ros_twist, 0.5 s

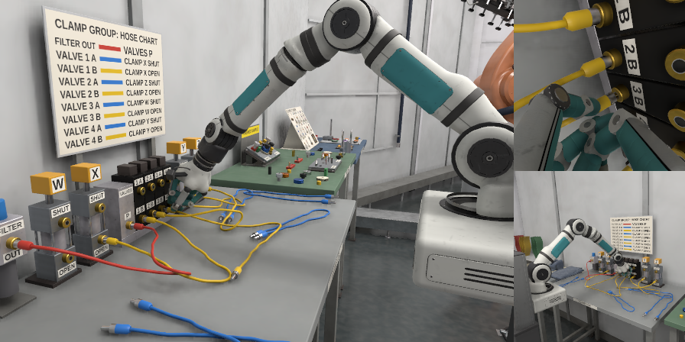R 793 -41 62, 56 8 -82, 39 -90 18, 25, tips 0 -12 141, -20 7 93, 16 21 146, -15 17 155, 12 4 124. Base. Camera 159 806 393, 40 -89 -22, -91 -41 1

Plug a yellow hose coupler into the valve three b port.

twist: {linear: {x: -0.008, y: -0.001, z: 0.000}, angular: {x: 0.00, y: 0.00, z: 0.00}}
gripper: {position: 0.030}
thumb: {thumb_x: 0.000, thumb_y: -0.005, thumb_z: 0.007}
index: {index_x: 0.000, index_y: 0.000, index_z: 0.000}
middle: {middle_x: 0.000, middle_y: 0.000, middle_z: 0.000}
ring: {ring_x: -0.006, ring_y: 0.010, ring_z: 0.002}
little: {little_x: 0.000, little_y: 0.000, little_z: 0.000}
cmd_vel: {linear: {x: 0.000, y: 0.000}, angular: {z: 0.000}}
